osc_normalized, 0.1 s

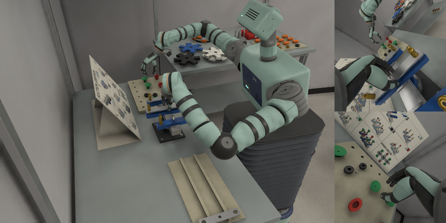R 537 -380 89, 0 0 -100, 99 12 0, 27, tips 13 20 104, 18 60 106, 3 59 105. L 506 5 117, 4 -3 -100, -11 99 -4, 19, tips 13 -22 104, 18 -54 105, 3 -54 105. Base. Camera 656 911 750, -13 -80 -58, -98 18 -3

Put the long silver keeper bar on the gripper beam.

[0.000, 0.000, 0.000, 0.000, 0.000, 0.000, 0.32, 0.000, 0.000, 0.000, 0.000, 0.000, 0.000, 0.000, 0.000, 0.000, 0.000, 0.000, 0.000, 0.000, 0.000, 0.000, 0.89, -0.002, 0.041, 0.009, -0.003, -0.024, 0.008, -0.001, -0.014, 0.006, 0.000, 0.000, 0.000]
